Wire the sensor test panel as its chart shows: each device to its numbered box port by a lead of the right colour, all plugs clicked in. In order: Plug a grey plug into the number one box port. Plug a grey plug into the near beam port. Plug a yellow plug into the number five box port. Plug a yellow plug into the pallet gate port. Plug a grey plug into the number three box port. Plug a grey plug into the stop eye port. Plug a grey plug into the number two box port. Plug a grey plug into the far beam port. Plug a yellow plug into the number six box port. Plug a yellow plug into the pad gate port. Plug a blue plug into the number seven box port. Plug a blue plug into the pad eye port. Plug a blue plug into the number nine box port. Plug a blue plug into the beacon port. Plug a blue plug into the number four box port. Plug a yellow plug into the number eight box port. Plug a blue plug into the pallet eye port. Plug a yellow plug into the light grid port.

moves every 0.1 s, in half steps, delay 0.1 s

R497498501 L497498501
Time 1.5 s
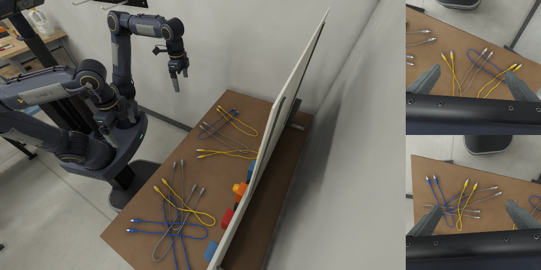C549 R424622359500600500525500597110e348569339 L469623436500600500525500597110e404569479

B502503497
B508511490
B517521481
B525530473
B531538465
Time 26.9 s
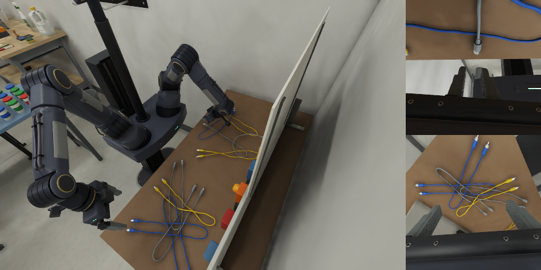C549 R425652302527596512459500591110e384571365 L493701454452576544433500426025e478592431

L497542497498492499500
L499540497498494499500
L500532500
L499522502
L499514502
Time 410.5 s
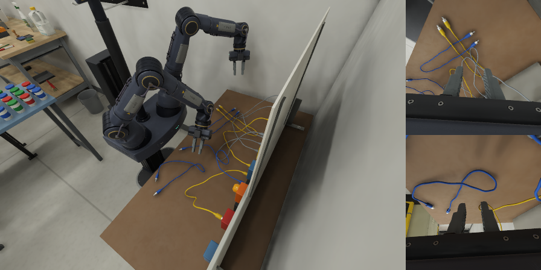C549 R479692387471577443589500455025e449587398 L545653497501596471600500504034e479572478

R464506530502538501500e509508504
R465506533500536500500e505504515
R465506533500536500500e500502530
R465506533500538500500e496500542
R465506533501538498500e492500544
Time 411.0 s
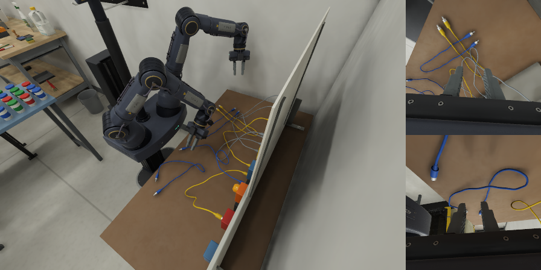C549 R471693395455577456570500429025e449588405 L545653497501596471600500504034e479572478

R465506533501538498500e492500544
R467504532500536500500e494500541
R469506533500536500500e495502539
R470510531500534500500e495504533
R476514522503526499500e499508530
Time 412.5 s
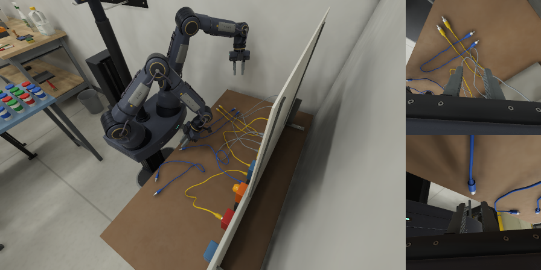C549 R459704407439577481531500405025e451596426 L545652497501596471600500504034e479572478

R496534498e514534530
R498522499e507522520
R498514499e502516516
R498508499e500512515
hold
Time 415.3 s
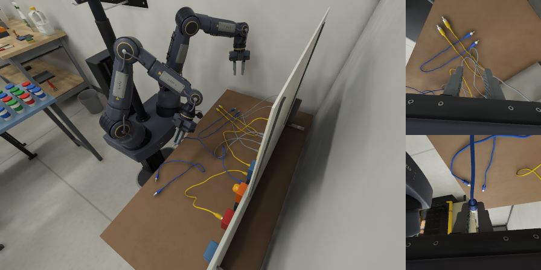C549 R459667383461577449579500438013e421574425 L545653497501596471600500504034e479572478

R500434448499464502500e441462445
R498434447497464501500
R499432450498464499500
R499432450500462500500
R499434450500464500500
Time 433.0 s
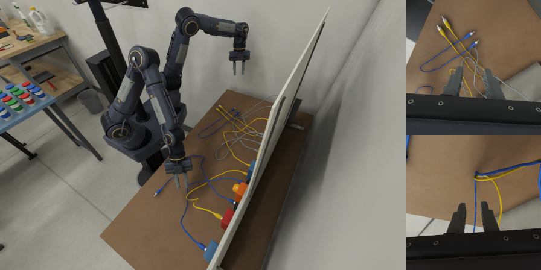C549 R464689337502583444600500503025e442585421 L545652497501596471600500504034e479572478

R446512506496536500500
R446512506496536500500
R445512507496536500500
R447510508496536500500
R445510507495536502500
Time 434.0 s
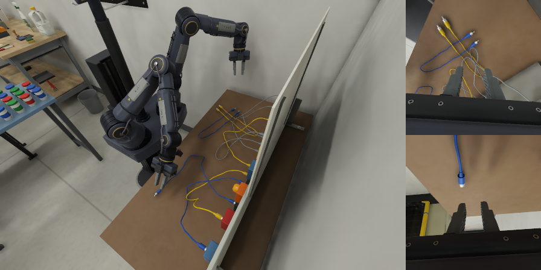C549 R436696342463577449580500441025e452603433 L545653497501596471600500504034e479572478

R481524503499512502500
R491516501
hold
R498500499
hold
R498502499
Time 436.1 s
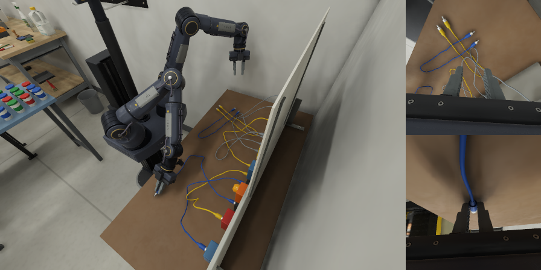C549 R434712342459577451577500436013e461614429 L545653497501596471600500504034e479572478

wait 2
Re499490491
Re497474475
Re496464464
Re496466464
Re496468464
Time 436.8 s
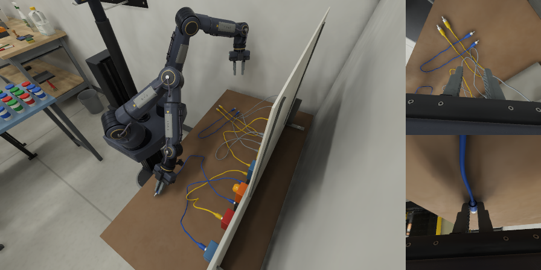C549 R434712342459577451577500436013e460608422 L545652497501596471600500504034e479572478

Re495470461
Re492472462
Re493472460
Re492474458
Re491474455
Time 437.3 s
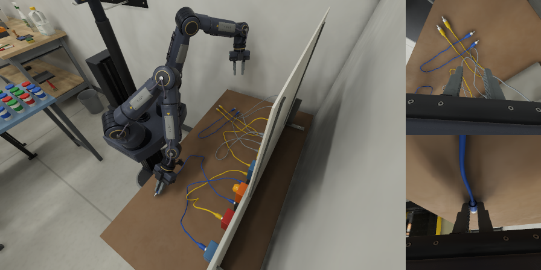C549 R434712342459577451577500436013e458600411 L545652497501596471600500504034e479572478

Re489476452
Re488476450
Re485476446
R497494501e481474447
R497478501e471468466
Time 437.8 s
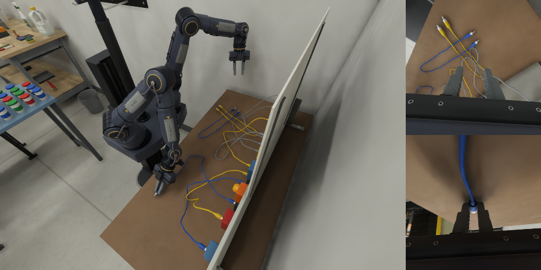C549 R434711342459577451577500437013e454593398 L545652497501596471600500504034e479572478

R498456499500498500500e458456487
R499428497500494500500
R502408494500488500500
R506400492500478500500
R507400488499470502500
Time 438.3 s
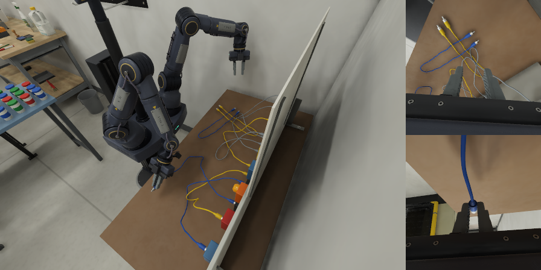C549 R435692341465577447583500444013e433575396 L545652497501596471600500504034e479572478

R512400486500464500500
R512400486500462500500e356454462
R512404488497464501500e354472444
R514404486497464501500e357492437
R514404486499464502500
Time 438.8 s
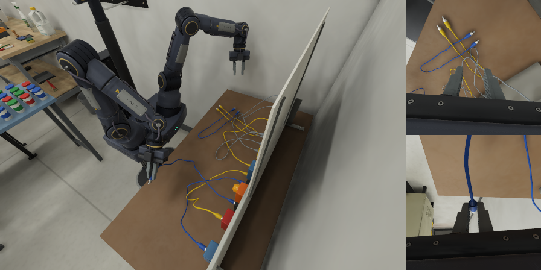C549 R440662338487577438598500480013e393565384 L545653497501596471600500504034e479572478

R514402488500462500500
R514402488498462499500
R515402489497464501500
R515402491499464502500
R515404491499464502500
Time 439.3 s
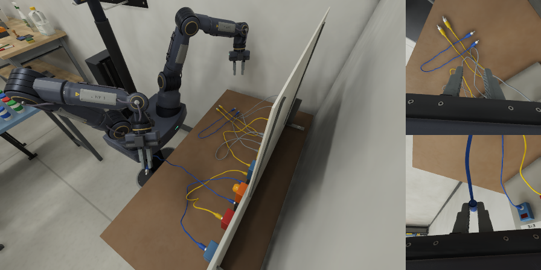C549 R444635334510577437599500515013e363576363 L545652497501596471600500504034e479572478

R516406492498462499500e460540455
R523420492498462499500e480528466
R537442494500462500500e495514481
R552472495500464500500e510498496
R569510496500466500500e525482513
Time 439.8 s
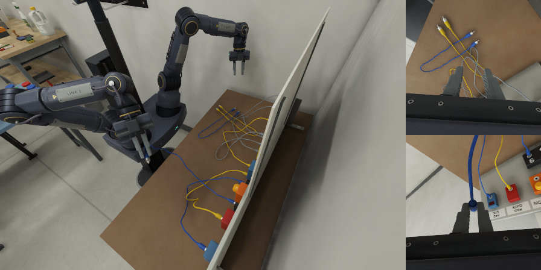C549 R455621332531577445588500548013e358582356 L545652497501596471600500504034e479572478

R581542497498468499500e540466529
R583562498498472499500e555454551
R581568499501474498500e573440584
R574564500503476499500
R572562499501478498500
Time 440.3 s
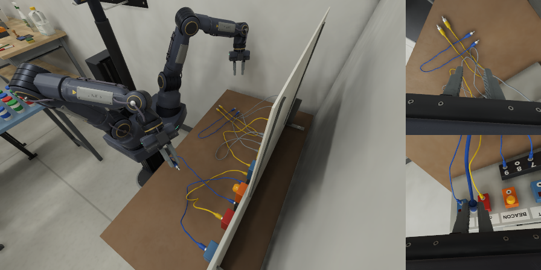C549 R475636331541578453575500566013e377568375 L545652497501596471600500504034e479572478

R577564497499478497500
R580570494501476498500
R580574494501476498500
R578572495501478498500
R571564495501480498500
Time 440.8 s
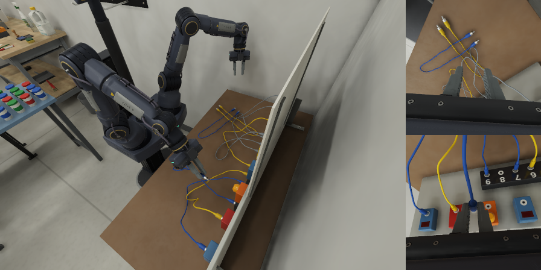C549 R497655330551577462559501581013e408567383 L545652497501596471600500504034e479572478

R569554490503482499500
R562534482
R551518476501496498500
R540508476
R529502482
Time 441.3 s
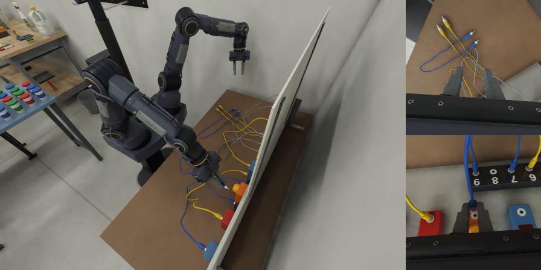C549 R513663325554577467552500586013e423574373 L545652497501596471600500504034e479572479

R515500489
hold
hold
R497498501
hold
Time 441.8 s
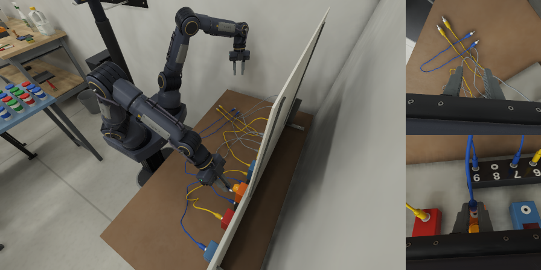C549 R515664323555577467552500586013e425575372 L545652497501596471600500504034e479572479

hold
hold
R503498497
R510498496
R514498493
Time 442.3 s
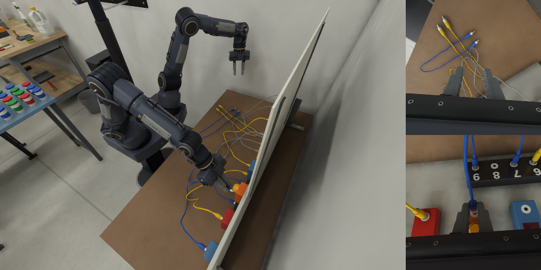C549 R517663323555577467552500586013e426576372 L545652497501596471600500504034e479572479

R512500492499500502500
R510498491
R513498490
R518498488
R519498486
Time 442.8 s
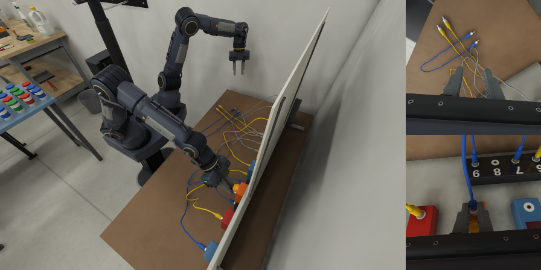C549 R519664321553578468552500586013e428578370 L545652497501596471600500504034e479572478

R518498488
hold
R507496494
R501496498
R497496501
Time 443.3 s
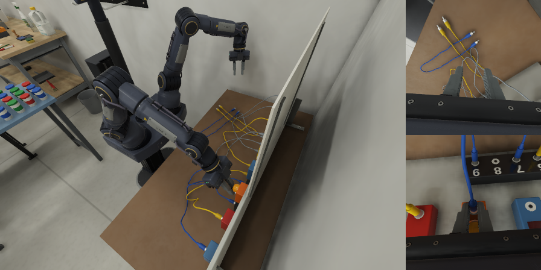C549 R520664321553578468552500585013e429578370 L545652497501596471600500504034e479572478

R495496502
R495496502
hold
R495496502
hold
R495496502500500500512
hold
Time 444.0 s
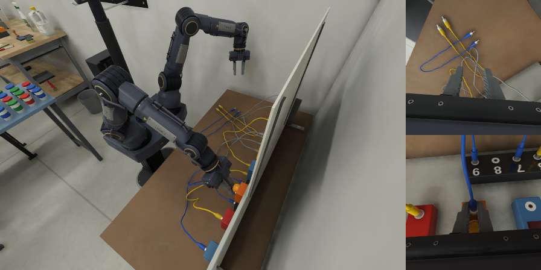C549 R520664321554577467552500585013e428578371 L545652497501596471600500504034e479572479

hold
hold
R496496500 L497498503
R491484505 L488496512500494500500e500500489
R480468511 L477494529500488500500e499500482
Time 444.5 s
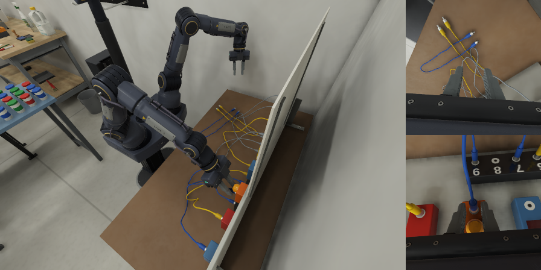C549 R519661322554578467552500586025e427577371 L544652499502596471600500507034e479572478

R454458528 L461488547501480498500e496500479
R434462549500498500500 L450484564501472498500e486494492
R447480575500490500500 L442482571500470500500
R475500596500482500500 L440484577500468500500
R505516604500476500500 L443486574500468500500
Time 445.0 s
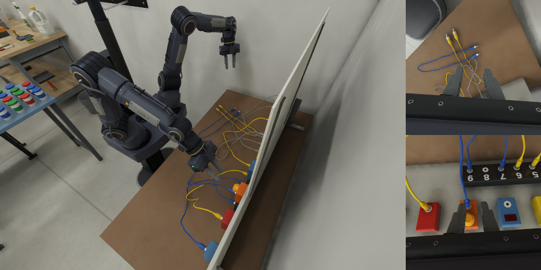C549 R508655337557577471545500589025e413569379 L531649516510596472595499531034e474570477

R523526607502472501500 L448486567500470500500
R531530608502470501500 L460488550499478502500
R530528605500472500500 L471492533501486503500
R528528605500472500500 L484496517502494501500
R529528607502470501500 L494498504
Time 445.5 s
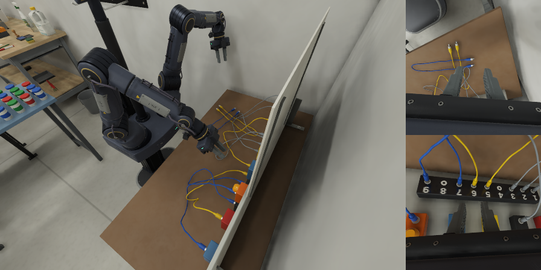C549 R517664370562578489517500598025e419570383 L522646528514596474588500547034e474569479

R528528605502470501500
R528528605500472500500
R526528604500472500500
R527526607501470498500
R527526602501472498500
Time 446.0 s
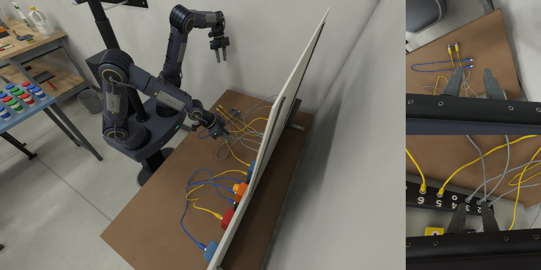C549 R526672399563578506490500599025e430574387 L522646528514596475588500547034e474569479

R526528604502472501500
R525528606502470501500
R526526604500470500500
R525526606501472498500
R525528606501472498500
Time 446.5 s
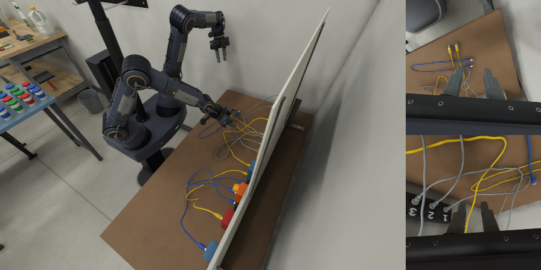C549 R533680426559578521466500594025e443582392 L522646528514596475588500547034e474569479

R524528603500472500500
R525528606500470500500
R525526601500470500500
R524528603502472501500
R524528603503472499500
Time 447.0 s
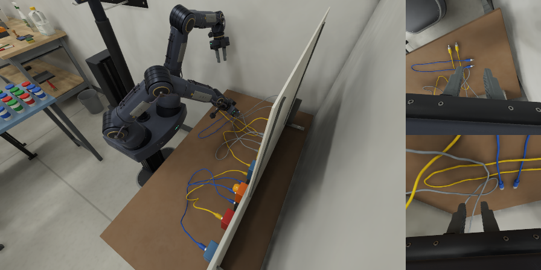C549 R542689458549578538439499579025e458597397 L522646528514596475588500547034e474569479

R523526601501472498500
R522528593500474500500
R519532586500476500500
R512534555501484498500
R503532525
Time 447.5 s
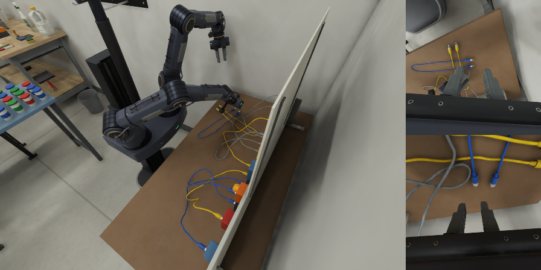C549 R547698478541578547425500566025e468617405 L523646528514596475588500547034e474569479

R500518506501498498500
R497504501
hold
hold
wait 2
R498496499 L496498498
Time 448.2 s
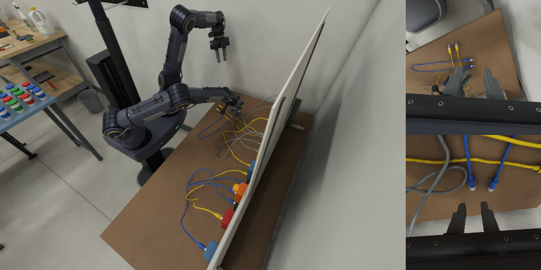C549 R547700479541578547424500565025e469619406 L522646528514596475588500547034e474569479

L495496496
R498496499
hold
hold
hold
R496514498501498498500
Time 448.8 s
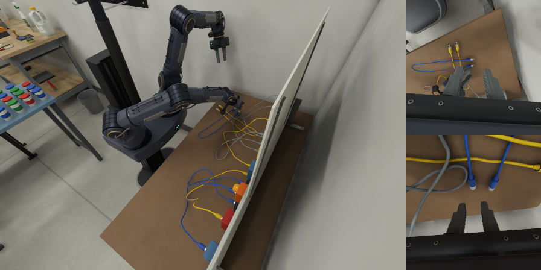C549 R547700479541578547424500565025e469619406 L522646527514596474588500547034e474569478

R496532498
R496542498503498499500
R496540498503498499500
R498532499
R498522499
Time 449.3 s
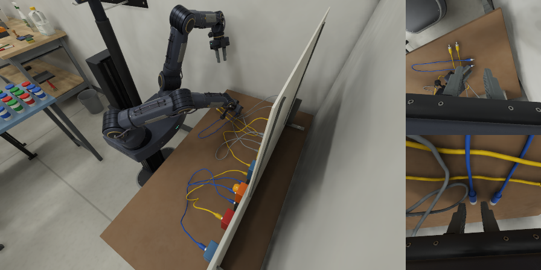C549 R547709479541577549423500564025e471625405 L522646527514596475588500547034e474569478

R498512499
R496504498
hold
hold
R497500501500500500475
hold
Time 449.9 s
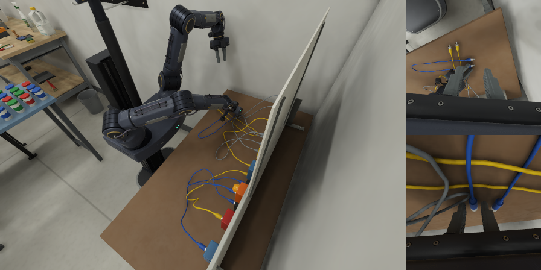C549 R547711479541577549423500564025e472627406 L522646527514596474588500547034e474569478

hold
hold
hold
hold
hold
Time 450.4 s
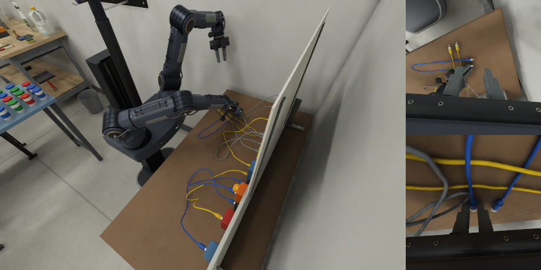C549 R547711479541577549423500564012e472627406 L522646527514596474588500547034e474569478

hold
R498494499
R498478499
R496460498
R497436492500502500500
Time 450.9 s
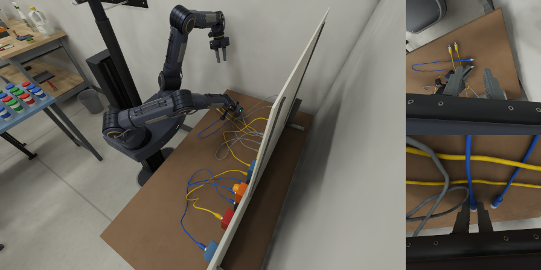C549 R547707479541577549423500564012e471624405 L522646527514596474588500547034e474569478

R499418482500508500500
R496422457500518500500
R494438435500528500500
R495452422500534500500 L496498498
R495462418500536500500
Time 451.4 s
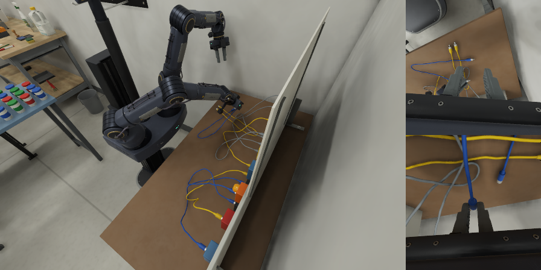C549 R547688463551577539440499580012e462604403 L522646527514596474588500547034e474569478

R494466415500538500500
R493464417498538499500
R492464419498536499500
R493466417500536500500
R495466418500536500500
